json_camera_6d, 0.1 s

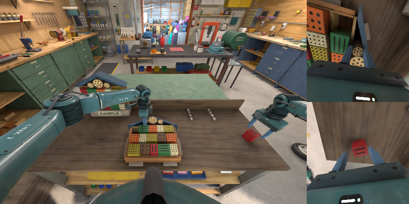R 563 158 587, 0 77 64, -34 -60 72, 64. L -50 114 655, 1 78 63, 0 -63 78, 33. Base. Head 0 40. Camera 589, 0 -77 -64
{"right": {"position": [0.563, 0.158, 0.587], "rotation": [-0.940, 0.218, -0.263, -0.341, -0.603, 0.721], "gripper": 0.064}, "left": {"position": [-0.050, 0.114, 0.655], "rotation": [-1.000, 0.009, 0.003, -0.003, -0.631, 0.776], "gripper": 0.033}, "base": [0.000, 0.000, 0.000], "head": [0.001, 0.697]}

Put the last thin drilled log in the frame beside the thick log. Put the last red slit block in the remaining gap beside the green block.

{"right": {"position": [0.563, 0.158, 0.587], "rotation": [-0.940, 0.218, -0.263, -0.341, -0.602, 0.722], "gripper": 0.064}, "left": {"position": [-0.051, 0.118, 0.659], "rotation": [-1.000, 0.007, 0.001, -0.004, -0.634, 0.773], "gripper": 0.000}, "base": [0.000, 0.000, 0.000], "head": [0.001, 0.696]}
